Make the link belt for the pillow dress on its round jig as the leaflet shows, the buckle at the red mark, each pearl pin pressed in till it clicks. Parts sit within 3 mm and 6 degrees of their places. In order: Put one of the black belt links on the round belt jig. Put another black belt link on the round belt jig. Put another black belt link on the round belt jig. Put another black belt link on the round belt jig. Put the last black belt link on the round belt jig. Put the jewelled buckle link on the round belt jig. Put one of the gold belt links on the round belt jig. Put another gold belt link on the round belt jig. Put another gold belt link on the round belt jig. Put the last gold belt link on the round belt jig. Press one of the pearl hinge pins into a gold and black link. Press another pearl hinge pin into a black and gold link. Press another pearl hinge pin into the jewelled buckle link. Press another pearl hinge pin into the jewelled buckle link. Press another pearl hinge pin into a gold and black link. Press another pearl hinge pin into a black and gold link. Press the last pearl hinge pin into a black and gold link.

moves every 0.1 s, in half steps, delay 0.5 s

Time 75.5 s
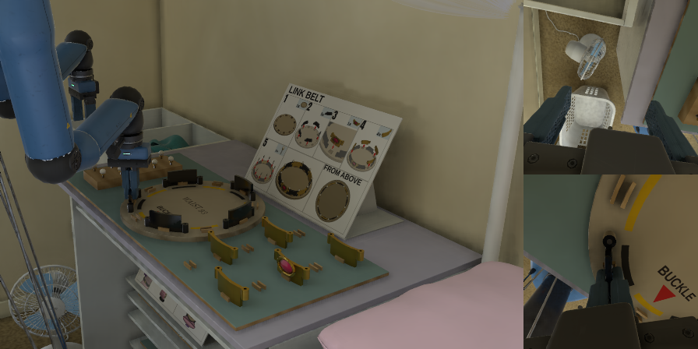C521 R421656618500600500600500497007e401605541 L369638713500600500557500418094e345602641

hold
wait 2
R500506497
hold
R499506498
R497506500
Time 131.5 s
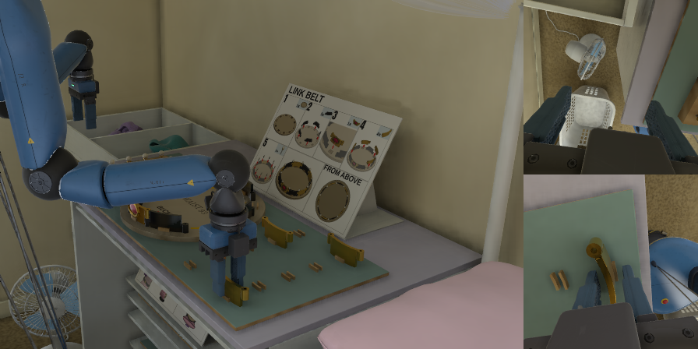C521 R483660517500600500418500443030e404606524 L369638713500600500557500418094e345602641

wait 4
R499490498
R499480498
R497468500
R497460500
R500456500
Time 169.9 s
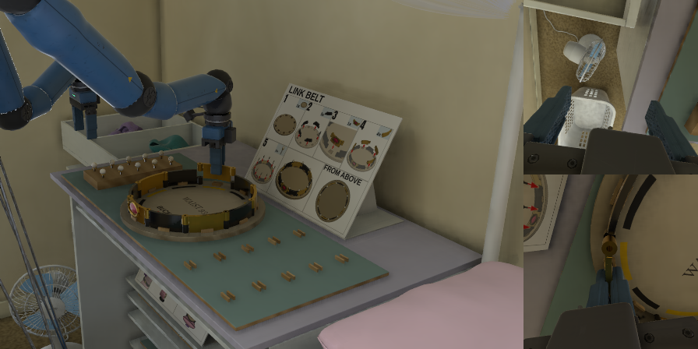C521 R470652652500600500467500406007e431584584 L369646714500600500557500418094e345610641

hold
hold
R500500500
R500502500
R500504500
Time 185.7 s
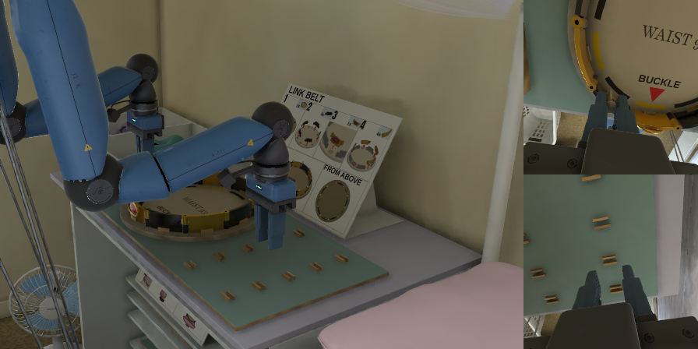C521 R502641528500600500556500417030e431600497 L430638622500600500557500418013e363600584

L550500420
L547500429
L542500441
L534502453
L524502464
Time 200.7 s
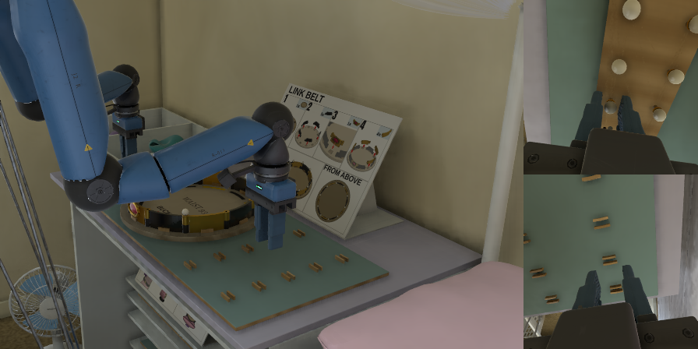C521 R502641528500600500556500417030e431600497 L407655682500600500557500418022e372594610

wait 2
L500496500
L500492500
L500486500
L500480500
L500474500
L500470500
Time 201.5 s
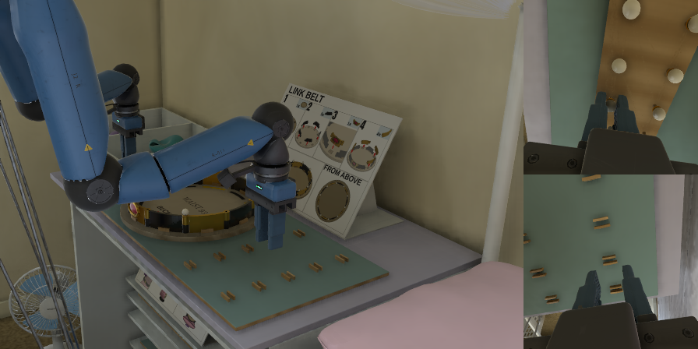C521 R502641528500600500556500417030e431600497 L407655682500600500557500418013e372594610

L500466500
L502462499
L503464495
L508472488
L516480479
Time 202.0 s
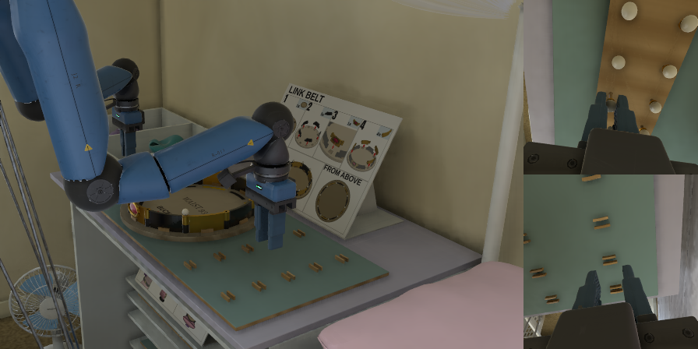C521 R502641528500600500556500417030e431600497 L407651682500600500557500418013e372594610

L525488468
L532494454
L540498442
L551500433
L559500424
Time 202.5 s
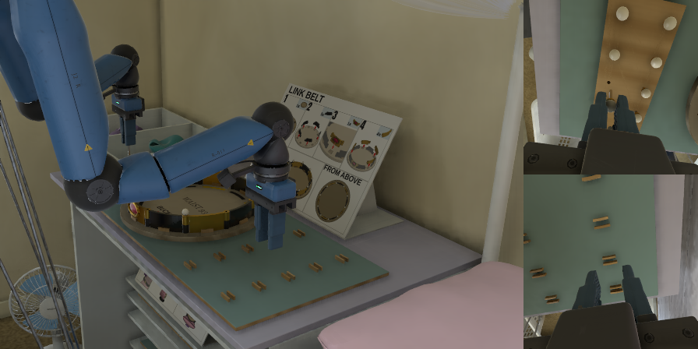C521 R502641528500600500556500417030e431600497 L408642681500600500557500418013e373594610

L560498420
L561498417
L561498417
L561500417
L562500418
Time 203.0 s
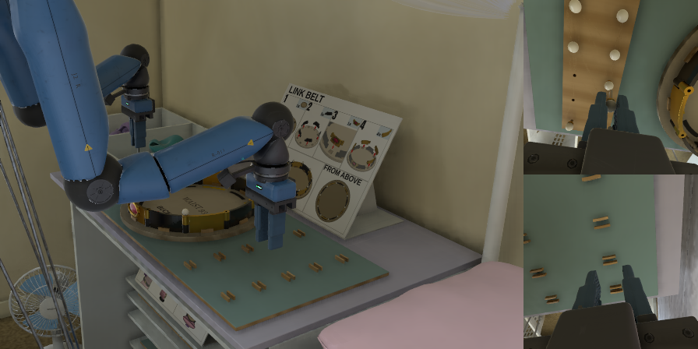C521 R502641528500600500556500417030e431600497 L418640668500600500557500418013e373596603

L562500418
L564500417
L565500419
L565500419
L563500420
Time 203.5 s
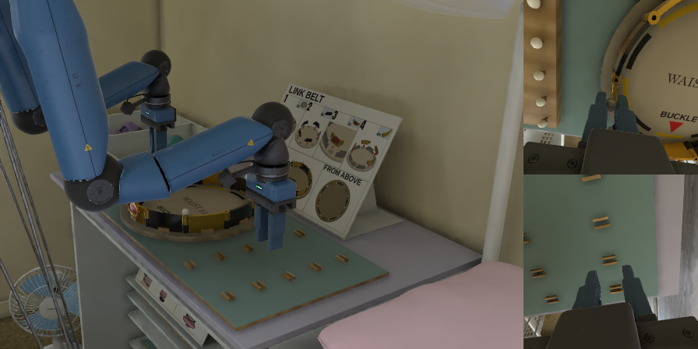C521 R502641528500600500556500417030e431600497 L435640645500600501557501418013e375598595

L562500418
L562500418
L560500420
L559498424
L554498431
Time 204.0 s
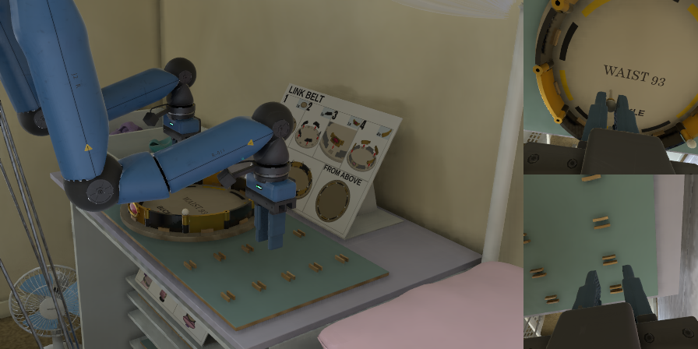C521 R502641528500600500556500417030e431600497 L452640622500600501557501418013e381597591

L548500439
L537500450
L529500463
L519500476
L511500485
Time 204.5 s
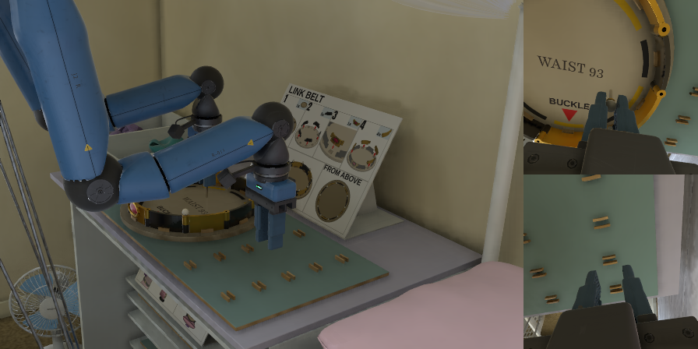C521 R502641528500600500556500417030e431600497 L469640600500600500557500418013e392594587

L505500493
L500502497
hold
hold
hold
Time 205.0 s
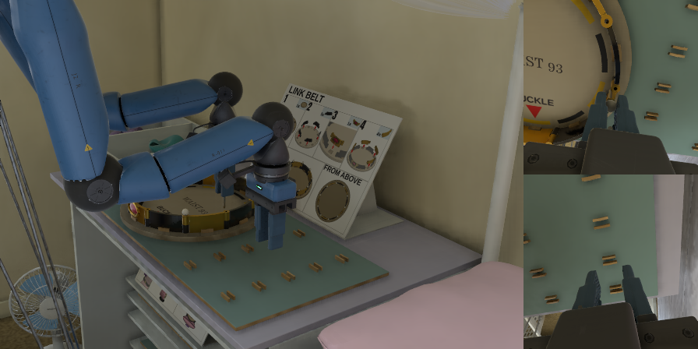C521 R502641528500600500556500417030e431600497 L479640588500600500557500418013e399590583

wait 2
L500500500
hold
L502502499
L500504500
L500504500
L500504500
L499504498
L499506498
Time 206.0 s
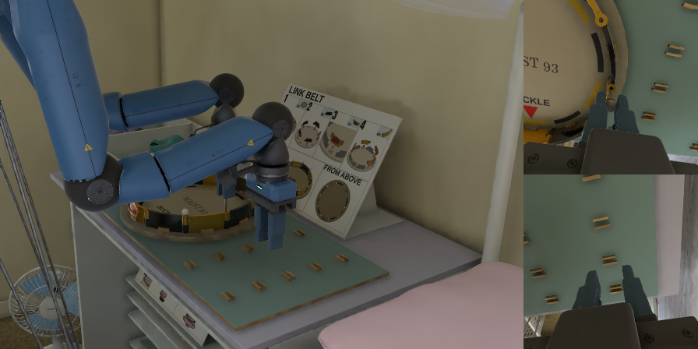C521 R502641528500600500556500417030e431600497 L479641587500600500557500418013e400590583

L500506500
L500508500
L500508500
L500508500
L498508501
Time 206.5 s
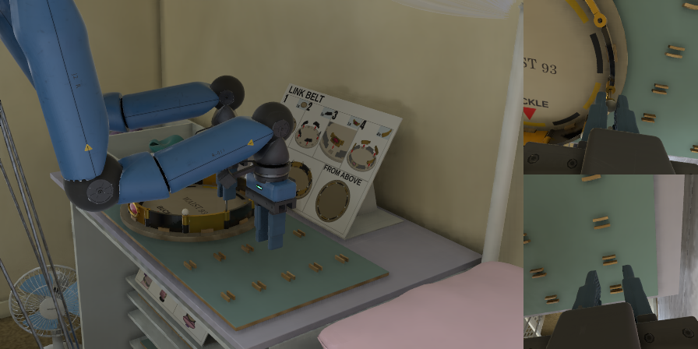C521 R502641528500600500556500417030e431600497 L479642587500600500557500418013e400590583

L498508501
L500508500
L500508500
hold
hold
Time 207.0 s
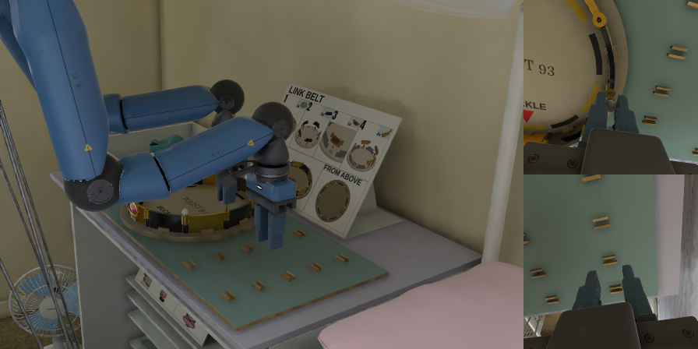C521 R502641528500600500556500417030e431600497 L479644587500600500557500418013e400590583

hold
L498504501
L498508501
L500510500
L500512500
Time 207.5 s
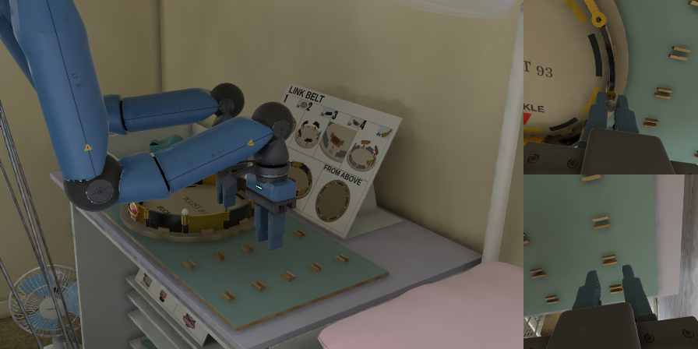C521 R502641528500600500556501417030e431600497 L479646587500600500557500418013e400590583

hold
L500512500
hold
L500510500
L500510500
L500510500
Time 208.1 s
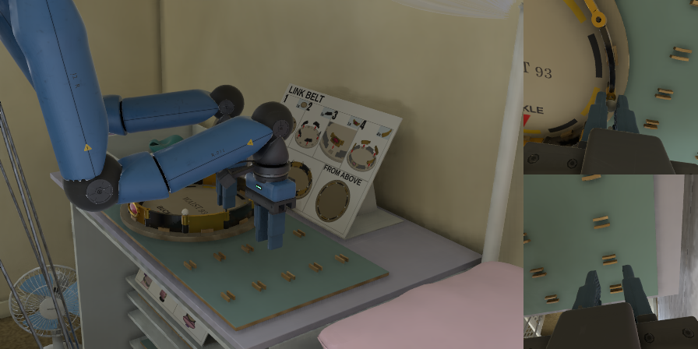C521 R502641528500600500556500417030e431599497 L479647587500600500557500418013e400590583

L500510500
L500512500
hold
L500510500
L500512500
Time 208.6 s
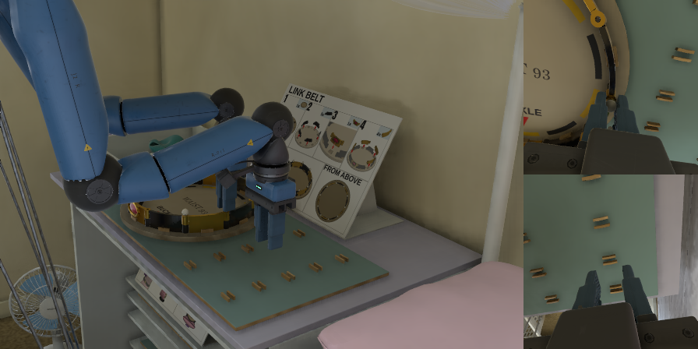C521 R502641528500600500556500417030e431600497 L479649587500600500557500418013e400590583

hold
L497514500
hold
L498516501
hold
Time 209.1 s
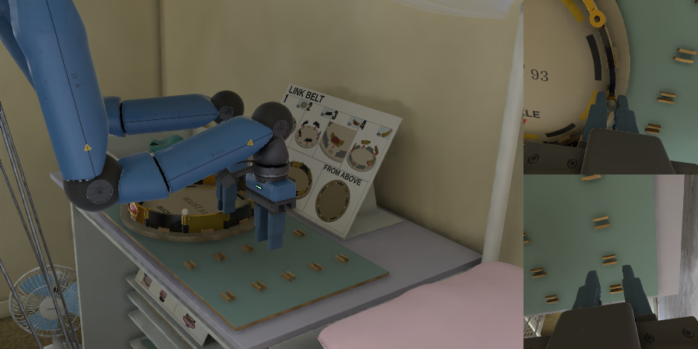C521 R502641528500600500556500417030e431599497 L479650587500600500557500418013e400590583

hold
hold
hold
hold
hold
hold
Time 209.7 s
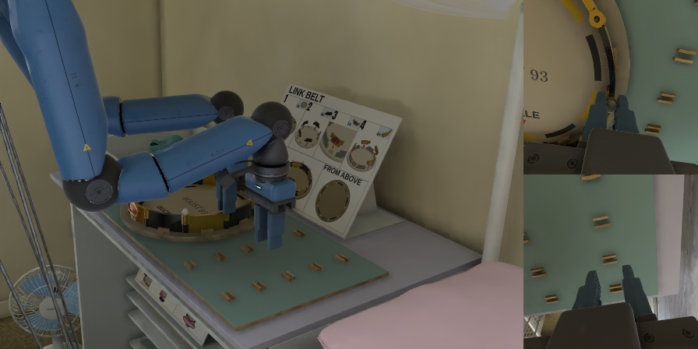C521 R502641527500600500556500417030e431599497 L479650587501600500557500418013e400590583

L501502502500500500500
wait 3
L500500500
hold
L500500500
hold
hold
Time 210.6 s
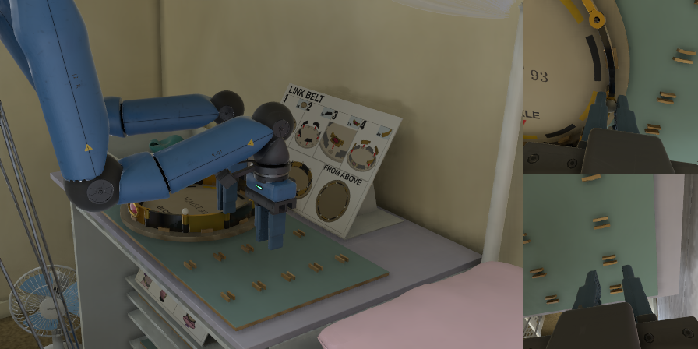C521 R502641528500600500556501417030e431600497 L479650587501600500557500418013e400590583

L500500500500500500517
hold
hold
hold
hold
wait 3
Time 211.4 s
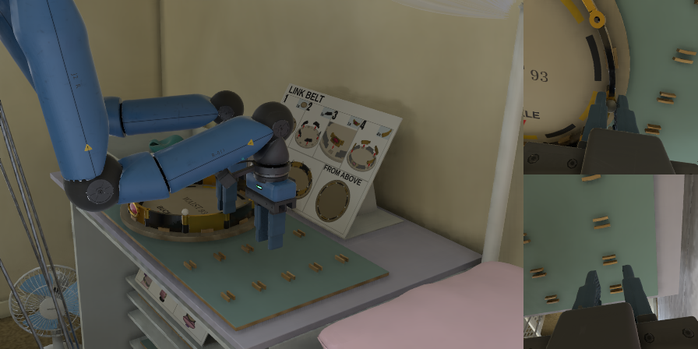C521 R502641528500600500556500417030e431600497 L479650587501600500557500418013e399590583

L499494498
L499488498498500501500
L499480498
L498474501
L497474505
L492480512
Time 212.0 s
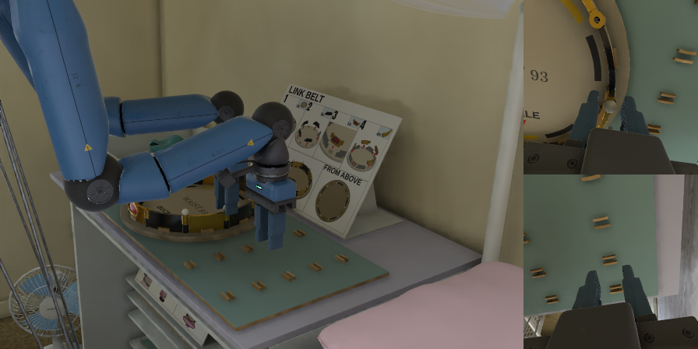C521 R502641528500600500556501417030e431600497 L479649587501600500557500418030e399591583

L485490523
L479496537
L470500549
L462502561
L456500572
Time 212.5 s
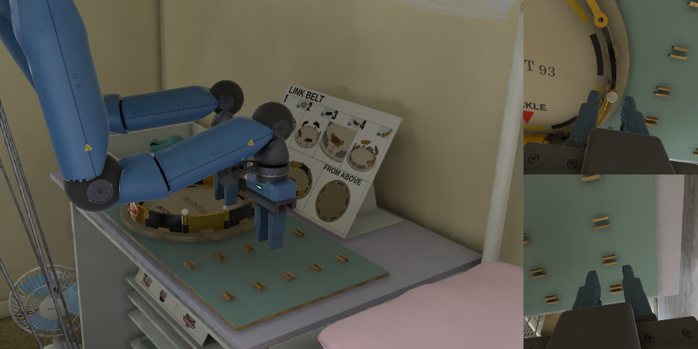C521 R502641528500600500556501417030e431600497 L479644587500600499557499418030e399590583

L451500581
L448500587
L446502588
L446502588
L448500587
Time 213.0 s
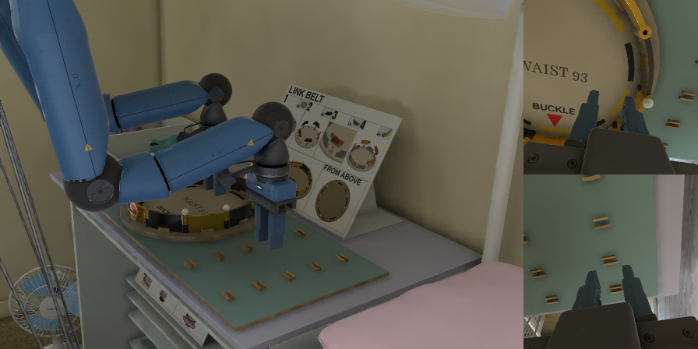C521 R502641528500600500556501417030e431600497 L471643600500600499557499418030e394593586

L448500587
L449498588
L447498589
L447500589
L447500589
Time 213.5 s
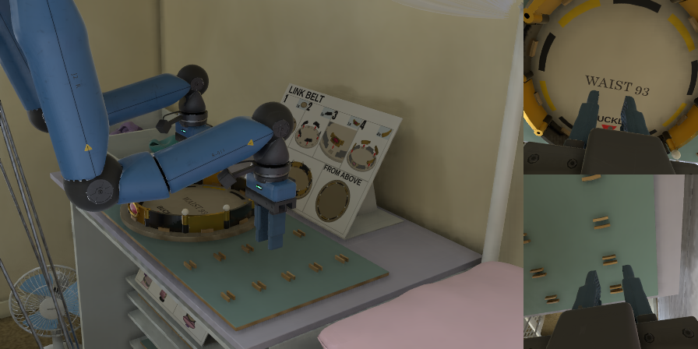C521 R502641528500600500556501417030e431600497 L457643624501600499557499418030e385596592

L446498588
L446498588
L447498589
L448498587
L448498584
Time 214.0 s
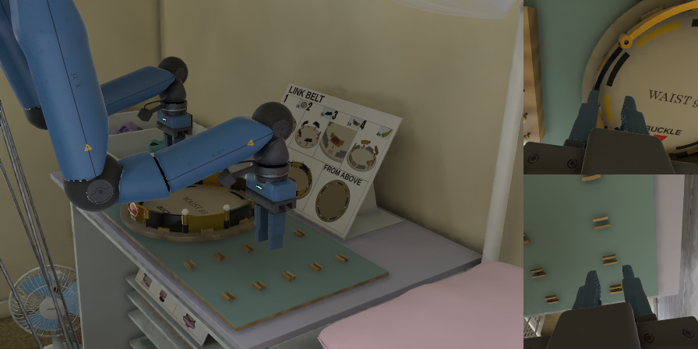C521 R502641528500600500556501417030e431600497 L442643649501600499557499418030e381596598

L454500576
L462500566
L469504553
L474512540
L484522527
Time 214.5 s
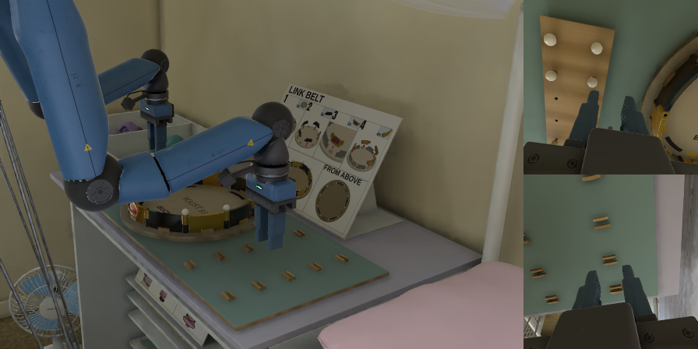C521 R502641528500600500556501417030e431600497 L427643673500600499557499418030e380593609

L490528513
L494530505
L497530503
L500528500
L500524500
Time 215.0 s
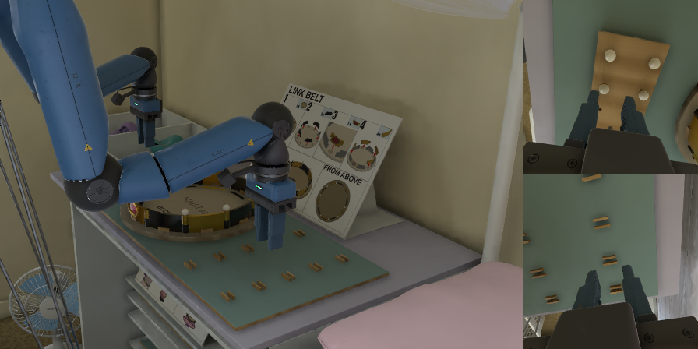C521 R502641528500600500556501417030e431600497 L418645688500600499557499418030e379590619

L500516500
L500510500
hold
hold
hold
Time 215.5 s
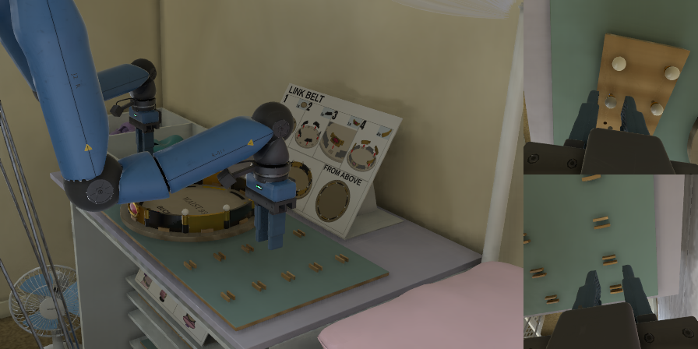C521 R502641528500600500556500417030e431600497 L417653690500600499557499418030e379589620

L499498498500500500494
L500498497500500500470
L500498497
hold
hold
hold
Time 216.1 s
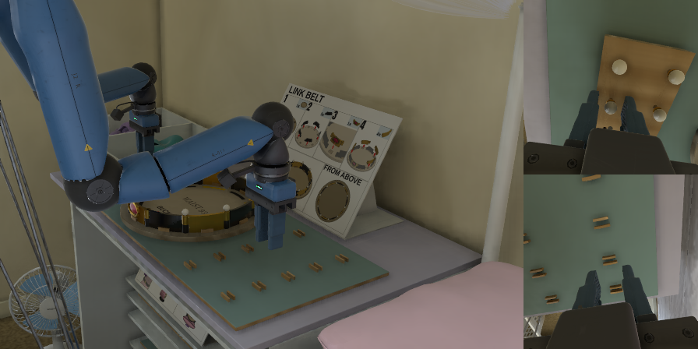C521 R502641528500600500556500417030e431600497 L417655690500600499557499418030e379589620

hold
hold
hold
L500496500
L500490500
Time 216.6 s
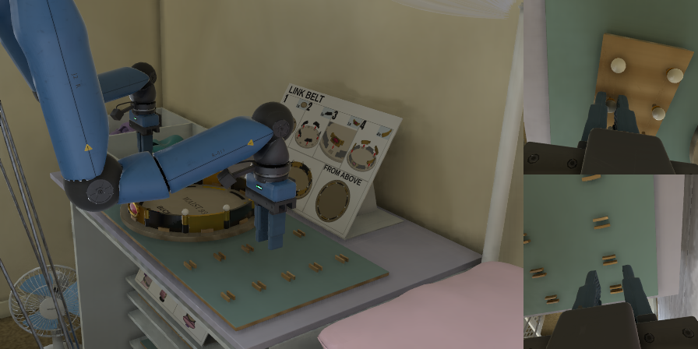C521 R502641528500600500556500417030e431600497 L417655689500600499557499418013e379589620

L500486500
L498480501
L500476500
L500472500
L499466498
L499460498
L503462495
L509466489
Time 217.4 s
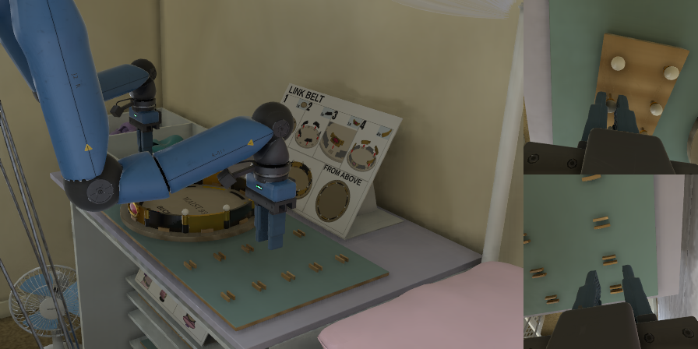C521 R502641528500600500556500417030e431600497 L417652689500600499557499418013e379589619

L517474480
L525482471
L537490460
L545496451
L553500439
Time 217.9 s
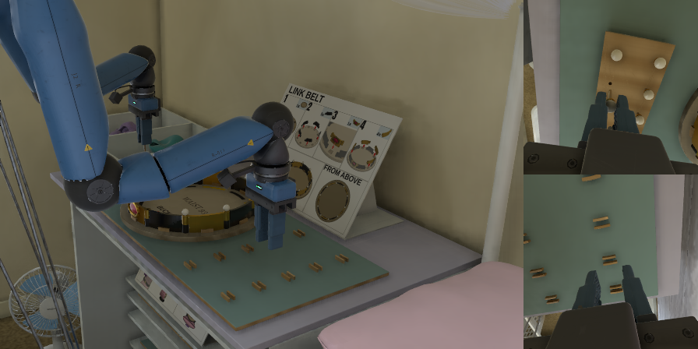C521 R502641528500600500556500417030e431600497 L417643689500600500557500418013e379589619

L561498433
L563498428
L564500427
L565502429
L565500429
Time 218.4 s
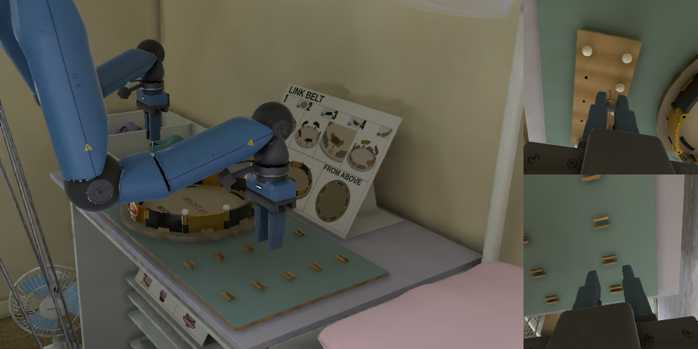C521 R502641528500600500556500417030e431600497 L426639680500600500557500418013e381591615

L565500429
L565500429
L565500429
L565500429
L564500427
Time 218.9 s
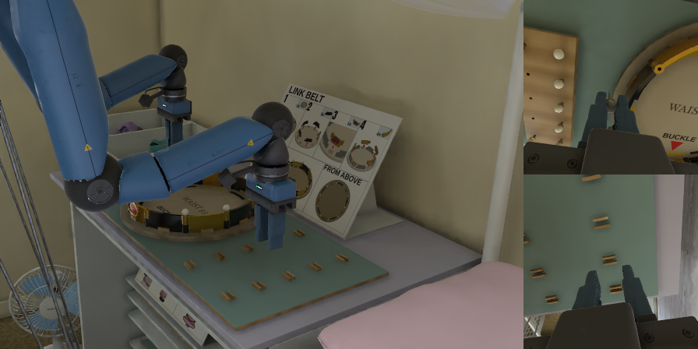C521 R502641528500600500556500417030e431600497 L443639660500600500557500418013e386592607

L566500426
L567498427
L565496429
L565496432
L564498433
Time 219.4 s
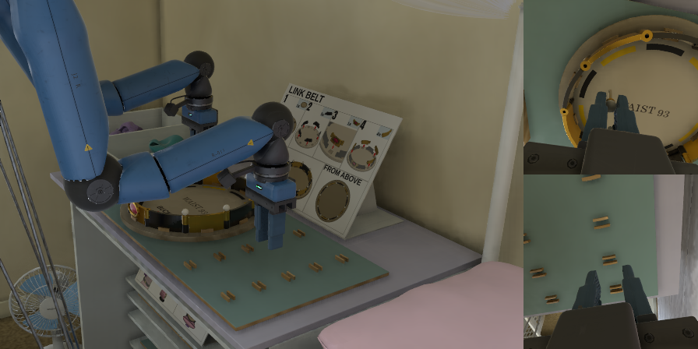C521 R502641528500600500556500417030e431600497 L461639640500600500557500418013e393591601

L556500439
L548500446
L538500455
L528500465
L517504477
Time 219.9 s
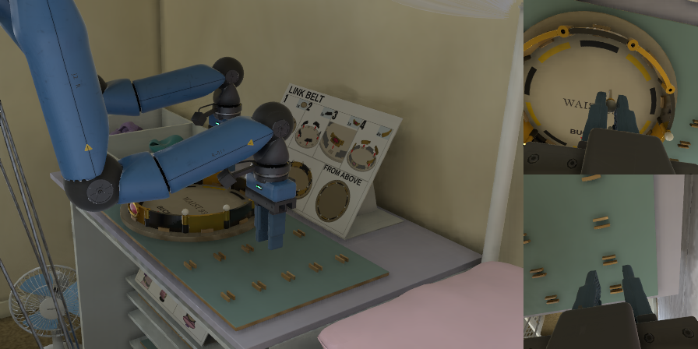C521 R502641528500600500556500417030e431600497 L480639621500600500557500418013e404586596

L511506488
L505506496
L502504499
hold
hold
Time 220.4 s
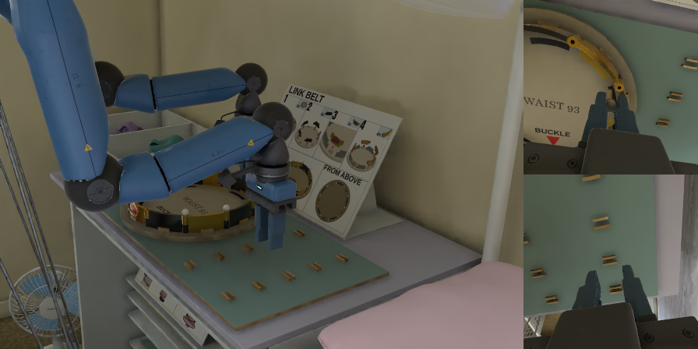C521 R502641528500600500556500417030e431600497 L492639607500600500557500418013e414581592

hold
hold
L499500498
L499502498
L499502498
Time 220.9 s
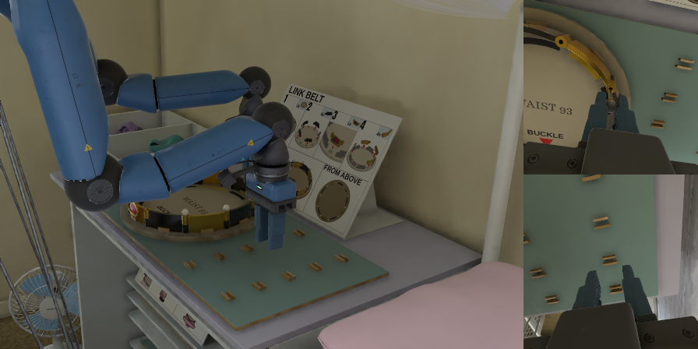C521 R502641528500600500556501417030e431600497 L493640605500600499557499418013e415580591

L500502500
L500502500
L500504500
L499504498
L499504498
L500506500
L500508500
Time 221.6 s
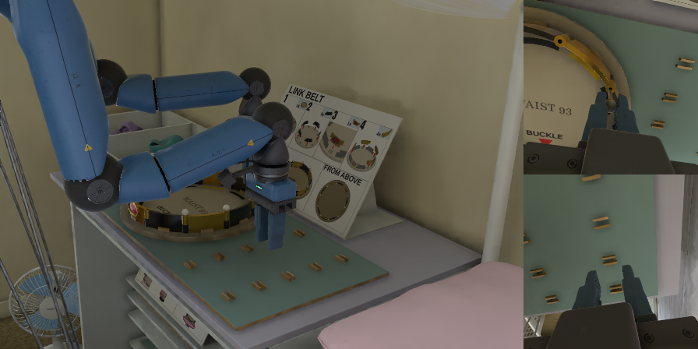C521 R502641528500600500556500417030e431600497 L493641605500600499557499418013e415580591

L500508500
L500508500
L498508501
L497508500
L499510498
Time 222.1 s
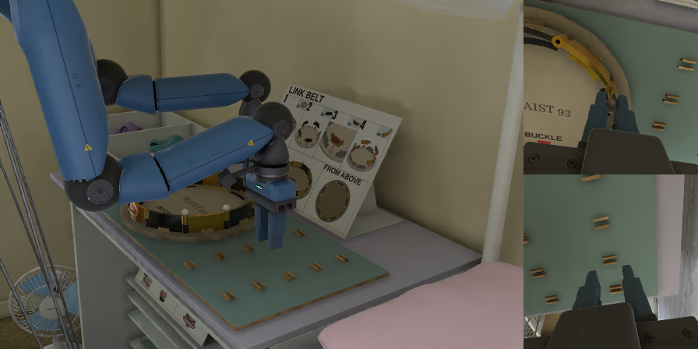C521 R502641528500600500556500417030e431600497 L493643605500600499557500418013e415580591

L499510498
L499508498
hold
L500502500
hold
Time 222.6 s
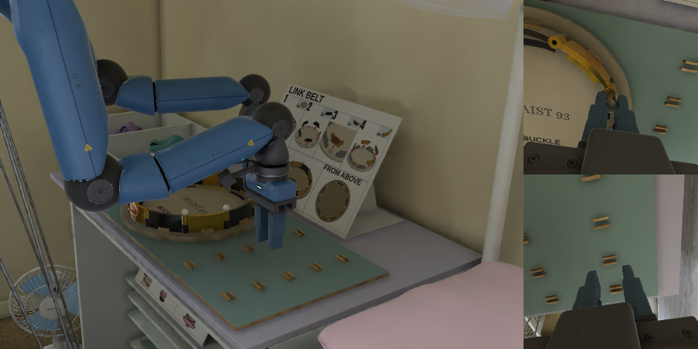C521 R502641528500600500556500417030e431600497 L493645605500600500557499418013e415580591

hold
L500502500
L500506500
L500510500
L500512500
L500512500
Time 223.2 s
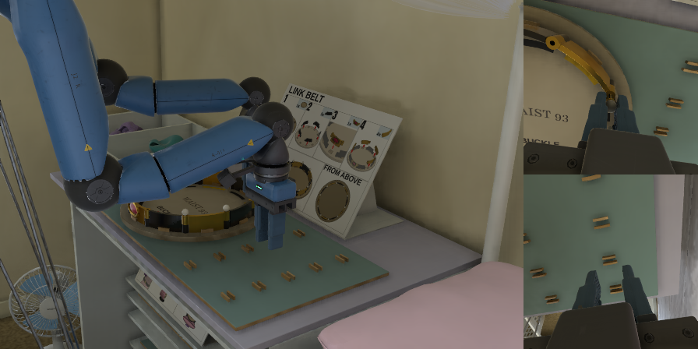C521 R502641528500600500556500417030e431600497 L493646605500600500557500418013e415580591

L500512500
L500512500
L499512498
L497512500
L497512500
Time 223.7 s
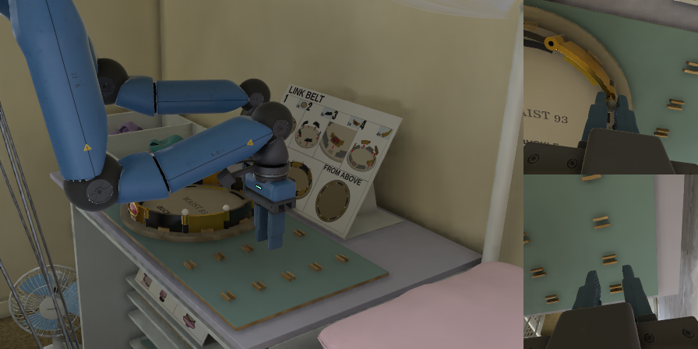C521 R502641527500600500556500417030e431599497 L493647605500600500557500418013e415579591

L499512498
L499512498
L499512498
L499512498
L497512500
